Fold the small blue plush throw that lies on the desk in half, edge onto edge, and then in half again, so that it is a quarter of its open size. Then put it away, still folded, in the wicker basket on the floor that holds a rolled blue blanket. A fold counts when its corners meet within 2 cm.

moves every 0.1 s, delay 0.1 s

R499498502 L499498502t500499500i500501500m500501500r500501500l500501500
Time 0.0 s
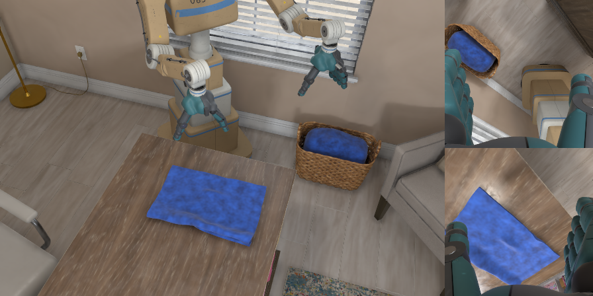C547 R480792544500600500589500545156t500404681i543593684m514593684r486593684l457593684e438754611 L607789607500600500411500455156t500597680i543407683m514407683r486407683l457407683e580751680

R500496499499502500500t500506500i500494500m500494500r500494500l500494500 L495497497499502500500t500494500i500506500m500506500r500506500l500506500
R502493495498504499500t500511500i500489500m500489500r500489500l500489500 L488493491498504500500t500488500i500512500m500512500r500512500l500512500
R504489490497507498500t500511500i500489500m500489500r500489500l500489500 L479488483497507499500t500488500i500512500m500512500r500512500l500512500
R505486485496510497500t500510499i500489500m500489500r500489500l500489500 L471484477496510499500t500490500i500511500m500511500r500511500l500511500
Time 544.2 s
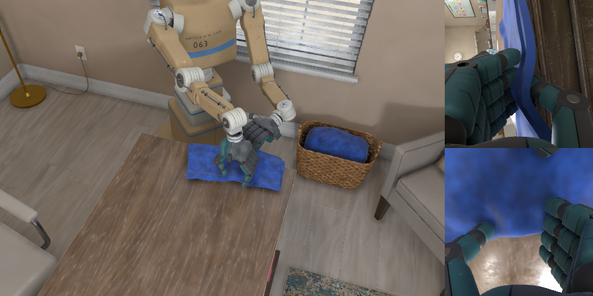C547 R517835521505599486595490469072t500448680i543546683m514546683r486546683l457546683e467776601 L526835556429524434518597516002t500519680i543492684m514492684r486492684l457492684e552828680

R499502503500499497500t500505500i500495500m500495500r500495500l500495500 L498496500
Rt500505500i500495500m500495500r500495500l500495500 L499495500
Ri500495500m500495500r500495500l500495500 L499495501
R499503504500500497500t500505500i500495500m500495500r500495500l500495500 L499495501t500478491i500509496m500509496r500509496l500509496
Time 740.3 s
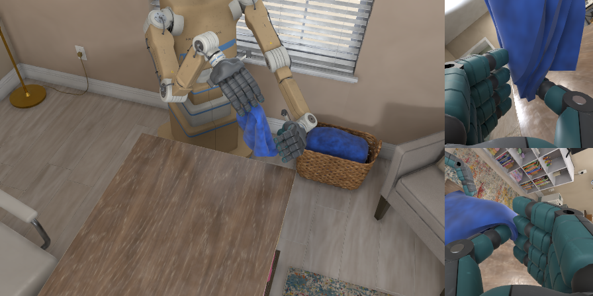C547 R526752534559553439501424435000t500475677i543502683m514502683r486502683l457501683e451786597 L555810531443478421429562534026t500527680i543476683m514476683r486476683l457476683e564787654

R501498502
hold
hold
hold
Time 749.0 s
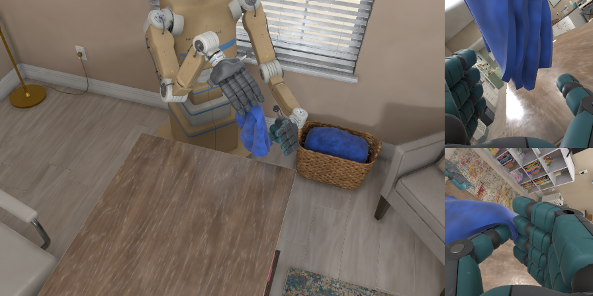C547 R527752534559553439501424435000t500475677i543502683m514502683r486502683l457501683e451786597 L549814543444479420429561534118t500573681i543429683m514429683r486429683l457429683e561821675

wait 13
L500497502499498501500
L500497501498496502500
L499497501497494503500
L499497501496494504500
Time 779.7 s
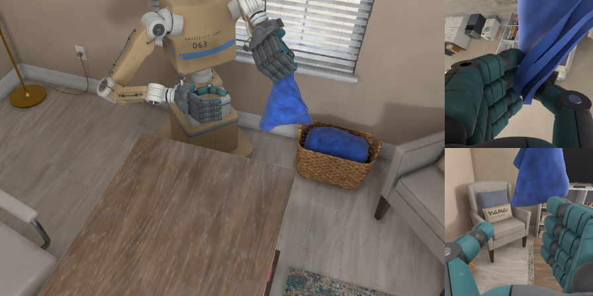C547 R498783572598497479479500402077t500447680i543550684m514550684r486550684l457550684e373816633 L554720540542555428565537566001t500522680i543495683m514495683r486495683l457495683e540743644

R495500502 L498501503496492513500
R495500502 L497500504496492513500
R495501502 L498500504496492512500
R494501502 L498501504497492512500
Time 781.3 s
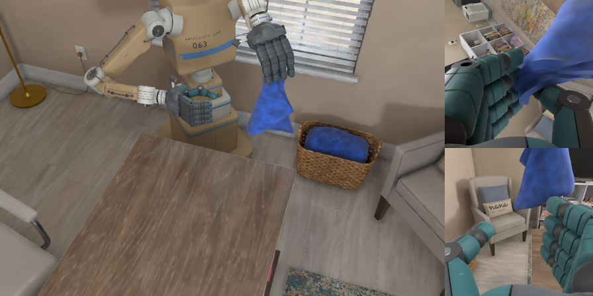C547 R488787573598500480480500402077t500447680i543550684m514550684r486550684l457550684e360804637 L549724540533567433484574566000t500520680i543496683m514496683r486496683l457496683e539736645

R495500502 L497501502496490511500
R495499502 L497501501496491511500
R495499502500500501500 L497501501496491511500
R495499502 L498501502496491511500
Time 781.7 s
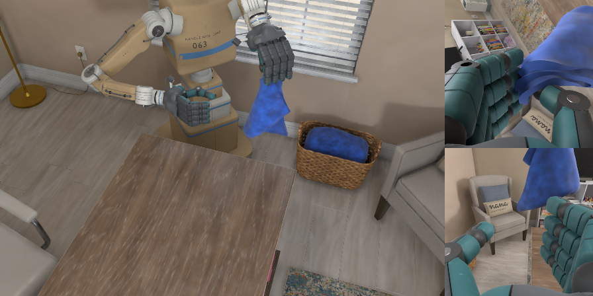C547 R486788573598501480480500402077t500447680i543550684m514550684r486550684l457550684e358801638 L547726539531568434462573558000t500520680i543496683m514496683r486496683l457496683e539734645

R495499502 L498500502496491511500
R495499502 L498501502496490511500
R494499502 L498501502496490511500
R494499502500500501500 L497502501495491511500
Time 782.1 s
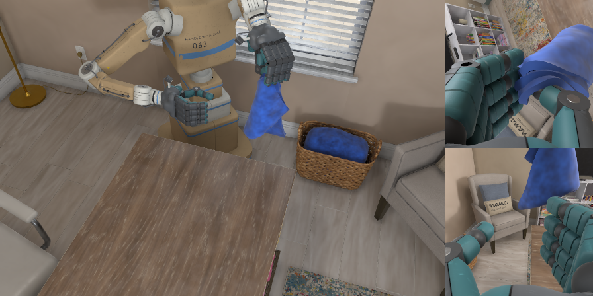C547 R484788573598502480480500402077t500447680i543550684m514550684r486550684l457550684e355797638 L546727539529570435443567546000t500519680i543496683m514496683r486496683l457496683e538733645

R494499502 L498501502495491511500
R495498502 L498501502496490512500
R495498502 L498500502496490511500
R495499502 L498500502497492509500
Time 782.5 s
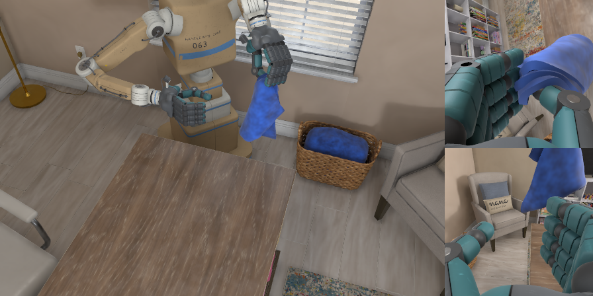C547 R482789573598503480480500402077t500447680i543550684m514550684r486550684l457550684e353793639 L545727538527571434426559532000t500519680i543496683m514496683r486496683l457496683e538732645

R495499502 L498501502497494507500
L499499503498497504500
hold
hold
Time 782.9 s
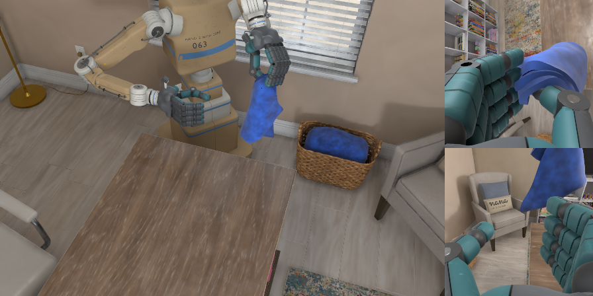C547 R481789573598503480480500402077t500447680i543550684m514550684r486550684l457550684e352792639 L544728537526571434421554527000t500519680i543496683m514496683r486496683l457497683e538732645

hold
hold
hold
R498497502 L501499504
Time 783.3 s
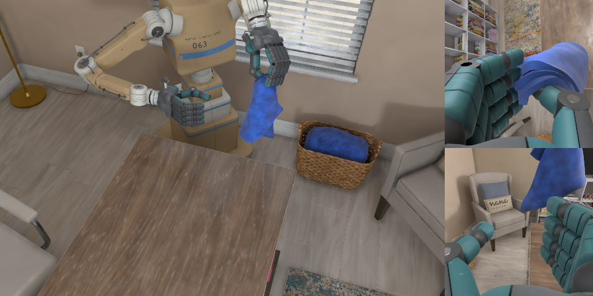C547 R481789573598503480480500402077t500447680i543550684m514550684r486550684l457550684e352792639 L544728538526571434421554527000t500519680i543496683m514496683r486496683l457497683e538732645

L501499504500499501500
hold
hold
hold
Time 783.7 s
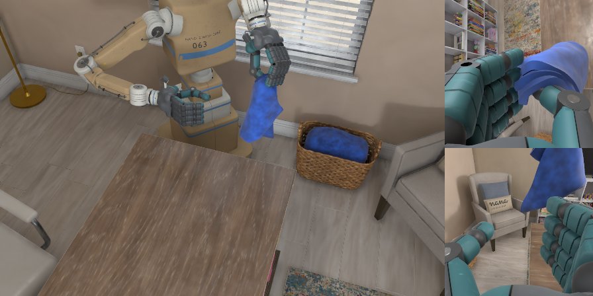C547 R481789573598502480480500402077t500447680i543550684m514550684r486550684l457550684e352791639 L544728538526571435420554527000t500519680i543496683m514496683r486496683l457497683e538732646

hold
hold
hold
hold
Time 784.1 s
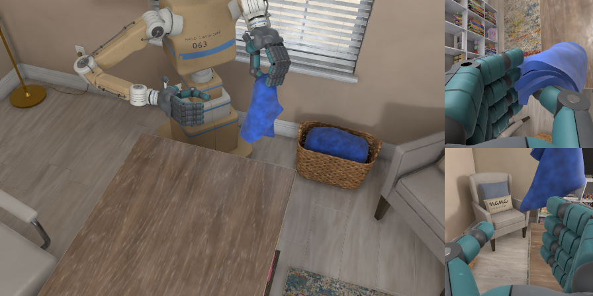C547 R481789573598503480480500402077t500447680i543550684m514550684r486550684l457550684e352791639 L544728538526571435420554527000t500519680i543496683m514496683r486496683l457497683e538732646

hold
hold
hold
hold
hold
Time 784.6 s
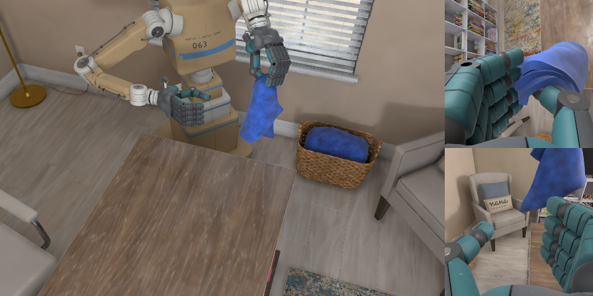C547 R481789573598502480480500402077t500447680i543550684m514550684r486550684l457550684e352791639 L544728538526571435420554527000t500519680i543496683m514496683r486496683l457497683e538732646

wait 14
R499498504500499499500 L500496505497505499500
R499499505500498498500 L499493507494511497500
R499500505499498497500 L499492508492514496500
R499500505499497496500 L498490508491517495500
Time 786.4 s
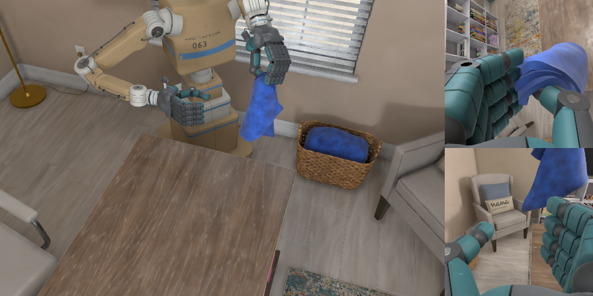C547 R480789574598501481481500402077t500447680i543550684m514550684r486550684l457550684e352794640 L544726539521566428425558532000t500519680i543496683m514496683r486496683l457496683e543742644

R498500506499496495500 L497488509490518495500
R498500506499496495500 L497488508490518495500
R499500506500497495500 L498488508491518495500
R499500505500497495500 L498488507491518495500
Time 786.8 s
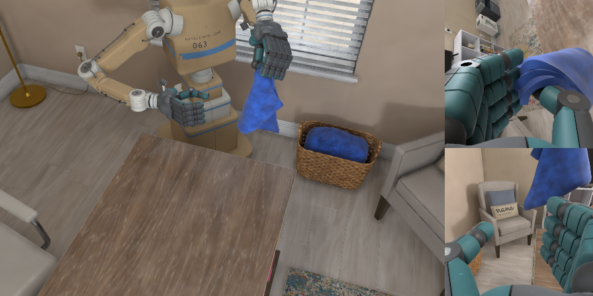C547 R480790576599493486486500401077t500447680i543550684m514550684r486550684l457550684e355801642 L542722541505554416440569540000t500519680i543496683m514496683r486496683l457496683e552753645

R498500505499497496500 L498488508490518495500
R499500506499496496500 L497488508490519495500
R499501505499496496500 L498488507491519495500
R499501505499497496500 L499488507491518496500
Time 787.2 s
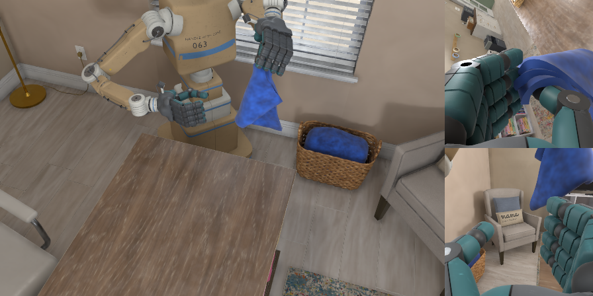C547 R480791578599487492492500400077t500447680i543550684m514550684r486550684l457550684e358807643 L541717544485542410457579544000t500519680i543495683m514495683r486495683l457495683e561759647

R499500506500497496500 L498488508490518498500
R499500506500497496500 L498488510490519501500
R499500505500497497500 L498488510490519503500
R499501505500497497500 L498488510491519505500
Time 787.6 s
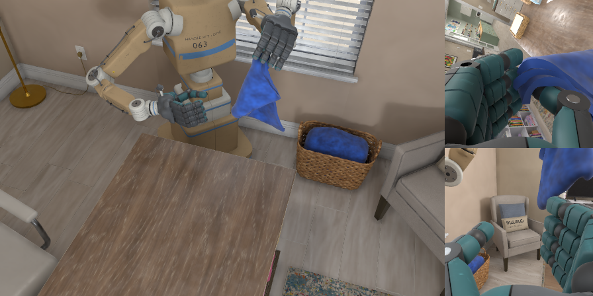C547 R479792580598481496496500400077t500447680i543550684m514550684r486550684l457550684e361812645 L539712547461530413471586542000t500519680i543495683m514495683r486495683l457495683e570761651

R499501505500497497500 L498488510491519505500
R499500505500497497500 L498488510491519505500
R500500505500497497500 L498488510491519506500
R500500505500498497500 L498488510491519506500
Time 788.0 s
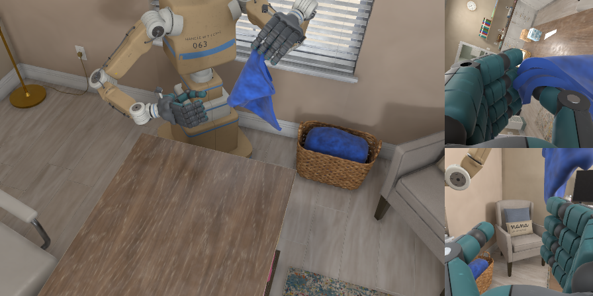C547 R479793581597476500500500400077t500447680i543550684m514550684r486550684l457550684e364816646 L537708551436516425476589539000t500519679i543495683m514495683r486495683l457495683e576760654

R499500505500498497500 L498489510491519506500
R499500506500497497500 L497488510492518506500
R499500505499497497500 L497488510492518505500
R500500505499497498500 L496488510491518505500
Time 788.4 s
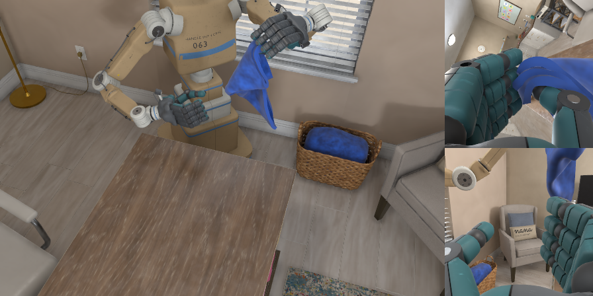C547 R479794583596471504504500400077t500447680i543550684m514550684r486550684l457550684e366819647 L536703554417501445479592534000t500518679i543495684m514495684r486495684l457495684e576753654

R500500505500498498500 L497490509493515504500
L497492508495511503500
R499499503500499499500 L497495507497506502500
L498498506
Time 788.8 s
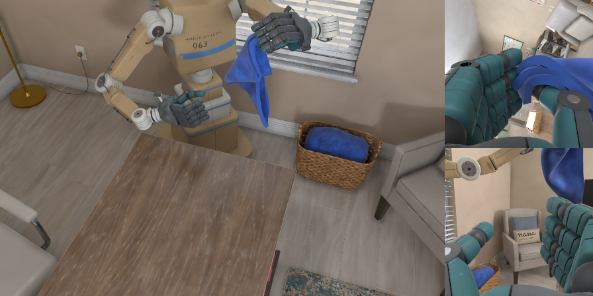C547 R479794584595469506506500400077t500447680i543550684m514550684r486550684l457550684e368821647 L535699557407491463480593529000t500518679i543495684m514494684r486495684l457495684e571739653

hold
hold
hold
hold
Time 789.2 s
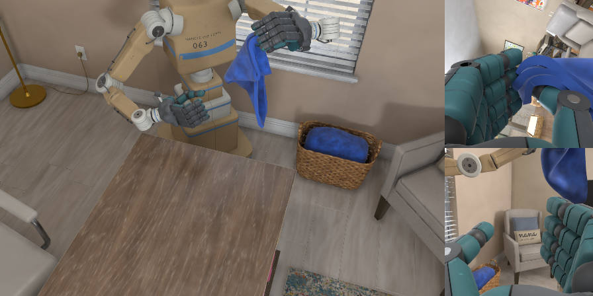C547 R479795584595468507507500400077t500447680i543550684m514550684r486550684l457550684e368821647 L535699557407491464480593529000t500518679i543495684m514494684r486495684l457495684e571740653

L498499505
hold
hold
hold
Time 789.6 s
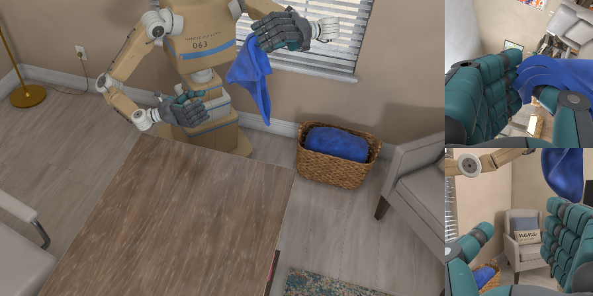C547 R479795584595468507507500400077t500447680i543550684m514550684r486550684l457550684e368821647 L534699557407491463480593529000t500518679i543495684m514494684r486495684l457495684e571740653

L498499506
hold
hold
hold
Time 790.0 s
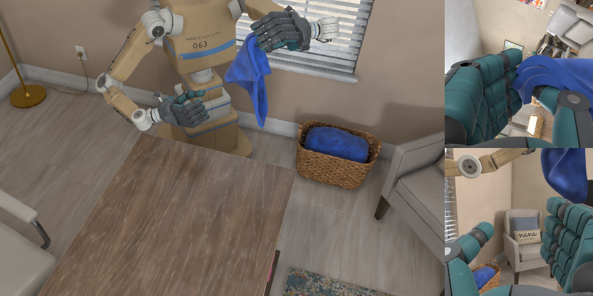C547 R479795584595468507507500400077t500447680i543550684m514550684r486550684l457550684e368821647 L534699557407491463480593529000t500518679i543495684m514494684r486495684l457495684e571741653

hold
hold
hold
hold
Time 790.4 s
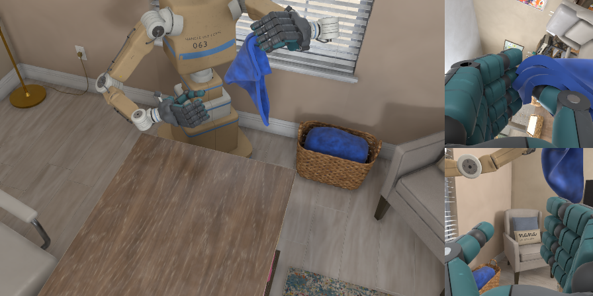C547 R479795584595468507507500400077t500447680i543550684m514550684r486550684l457550684e368821647 L534699557407491463480593529000t500518679i543495684m514494684r486495684l457495684e571741653

hold
hold
hold
hold
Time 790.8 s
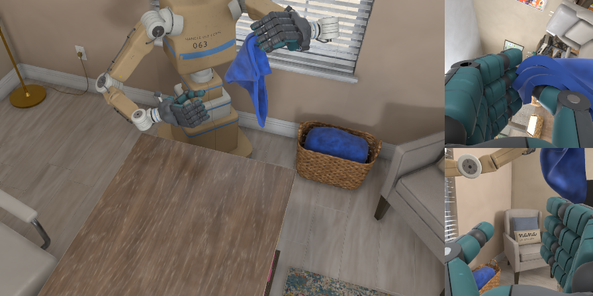C547 R479795584595468507507500400077t500447680i543550684m514550684r486550684l457550684e368821647 L534699557407491463480593529000t500518679i543495684m514494684r486495684l457495684e571741653

hold
hold
hold
hold
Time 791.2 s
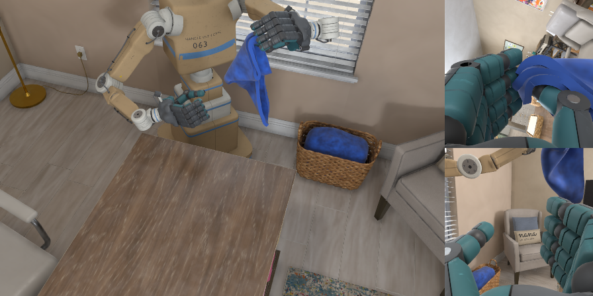C547 R479795584595468507507500400077t500447680i543550684m514550684r486550684l457550684e368821647 L534699557407491463480593529000t500518679i543495684m514494684r486495684l457495684e571741653

hold
hold
hold
hold
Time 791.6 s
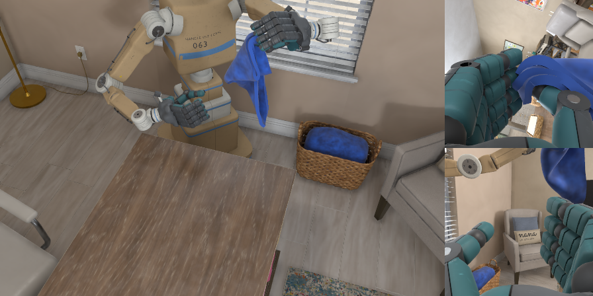C547 R479795584595468507507500400077t500447680i543550684m514550684r486550684l457550684e368821647 L534699557407491463480593529000t500518679i543495684m514494684r486495684l457495684e571741653

hold
hold
L503510503500498500500
L506521502500497499500
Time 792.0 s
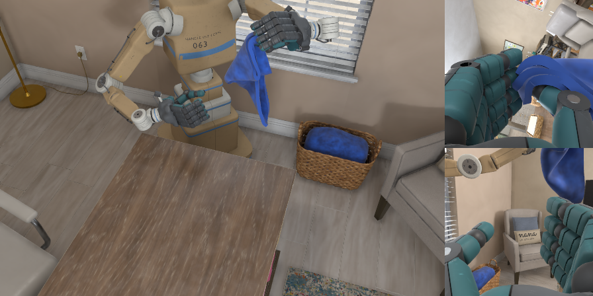C547 R479795584595468507507500400077t500447680i543550684m514550684r486550684l457550684e368821647 L534699557407491463480593529000t500518679i543495684m514494684r486495684l457495684e572744653

L510529501500496499500
L510530501500495499500
L509533501500495499500
L509533501500495499500
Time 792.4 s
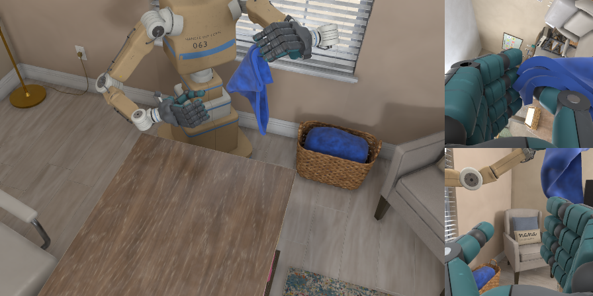C547 R479795584595469507507500400077t500447680i543550684m514550684r486550684l457550684e368821647 L538713556410494457479594528000t500518679i543495684m514494684r486495684l457495684e577760654

L509532501500495499500
L509531500501496499500
L508527500501496499500
L506521501500497499500
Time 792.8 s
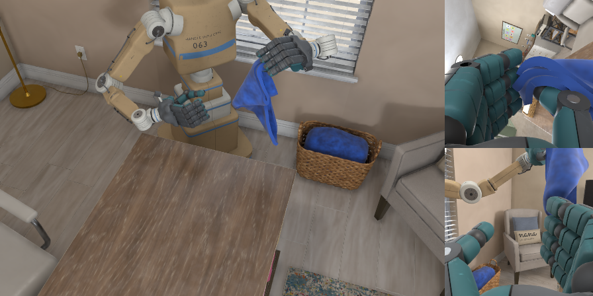C547 R479795584595469507507500400077t500447680i543550684m514550684r486550684l457550684e368821647 L542727555414495450479594528000t500518679i543495684m514494684r486495684l457495684e579773657

L503510502
hold
L500498503
hold
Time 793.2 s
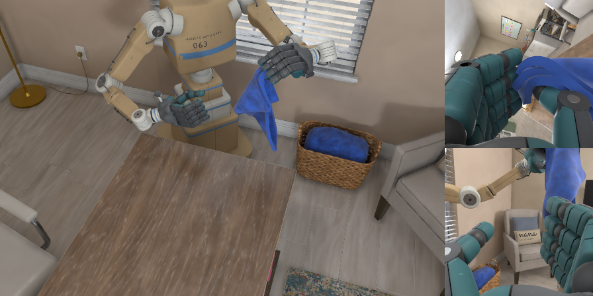C547 R479795584595468507507500400077t500447680i543550684m514550684r486550684l457550684e368821647 L543732554415496448479594527000t500518679i543495684m514494684r486495684l457495684e580775658

L501499502500499500500
L500498502
hold
hold
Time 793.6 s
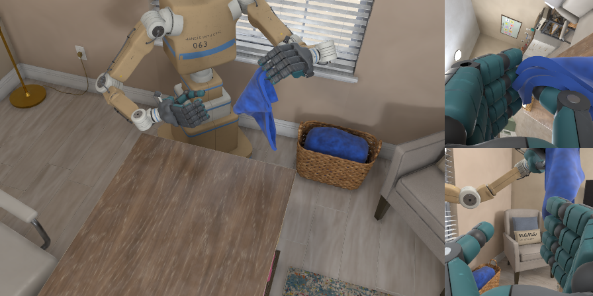C547 R479795584595468507507500400077t500447680i543550684m514550684r486550684l457550684e368821647 L544732554415496448479594528000t500518679i543495684m514494684r486495684l457495684e580776658

hold
hold
hold
hold
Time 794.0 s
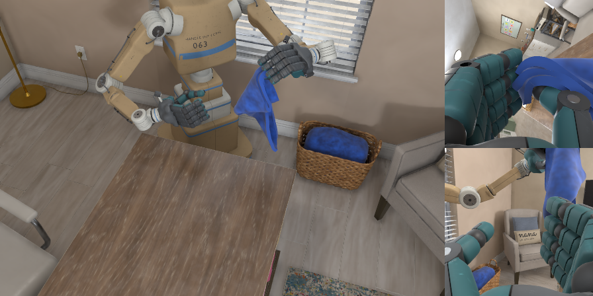C547 R479795584595468507507500400077t500447680i543550684m514550684r486550684l457550684e368821647 L543732554415496448479594528000t500518679i543495684m514494684r486495684l457495684e580776658

hold
hold
hold
hold
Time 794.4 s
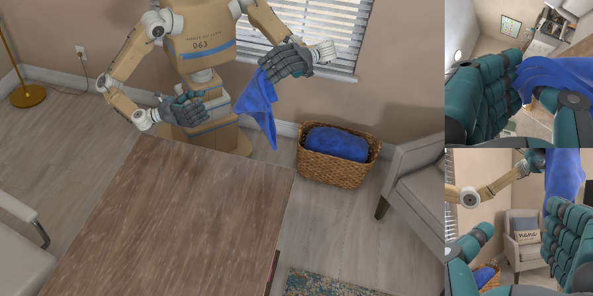C547 R479795584595468507507500400077t500447680i543550684m514550684r486550684l457550684e368821647 L543732554415496448479594528000t500518679i543495684m514494684r486495684l457495684e580776658

hold
hold
hold
hold
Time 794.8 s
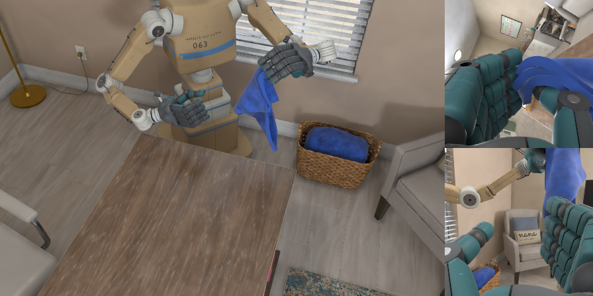C547 R479795584595468507507500400077t500447680i543550684m514550684r486550684l457550684e368821647 L543732554415496448479594528000t500518679i543495684m514494684r486495684l457495684e580776658

hold
hold
hold
R507496496500502501500t500495500i500505500m500505500r500505500l500505500
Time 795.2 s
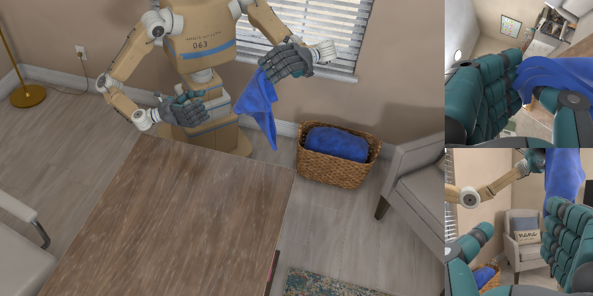C547 R479795584595468507507500400077t500447680i543550684m514550684r486550684l457550684e368821647 L543732554415496448479594528000t500518679i543495684m514494684r486495684l457495684e580776658

R513493489500504502500t500489500i500511500m500511500r500511500l500511500
R518491485500505503500t500489500i500511500m500511500r500511500l500511500
R520491483500506503500
R521491482500507503500
